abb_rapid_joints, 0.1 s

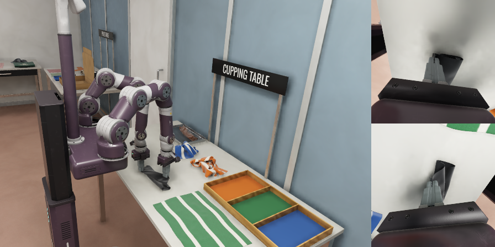R joints -21 46 29 98 0 7 -90, 386 -63 64, 0 0 -100, -93 -36 0, 2. L joints -15 34 59 90 -2 -4 -72, 316 119 24, 0 0 -100, 100 0 0, 1. Torso joints 809. Base. Camera -264 -1235 885, 51 78 -36, 85 -52 6
T_ROB_R: MoveAbsJ [-21.1,45.6,29.2,97.5,0.1,7.4,-90.3], vmax, fine, tool0;
T_ROB_R: g_MoveTo 1.9;
T_ROB_L: MoveAbsJ [-15.3,34.0,59.2,90.2,-2.3,-3.5,-72.4], vmax, fine, tool0;
T_ROB_L: g_MoveTo 1.1;
Set_torso [808.7];
Set_base [0.0,0.0,0.0];

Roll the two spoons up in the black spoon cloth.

T_ROB_R: MoveAbsJ [-20.8,43.9,31.1,100.5,0.6,4.3,-86.5], vmax, fine, tool0;
T_ROB_R: g_MoveTo 0.0;
T_ROB_L: g_MoveTo 0.0;
Set_base [-0.1,-0.2,0.0];
